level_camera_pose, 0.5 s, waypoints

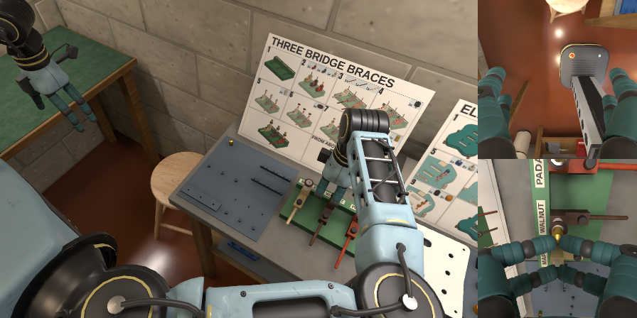R 229 608 355, 1 100 0, -51 0 -86, 1, tips 19 -8 109, 19 9 109, -19 6 108, -19 -6 108. L -392 506 500, 0 100 0, 86 0 -52, 112, tips 19 66 131, 19 -66 131, -19 -66 131, -19 66 131. Base. Camera 1553, 2 81 59, 100 -2 0
R557652339501600500449500414001t500500500i500500500m500500500r500500500 L402626375500600500586500448112t500500500i500500500m500500500r500500500 B500500500

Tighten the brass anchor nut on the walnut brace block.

R558652340501600500424500435000t500507495i500490493m500493494r500508494
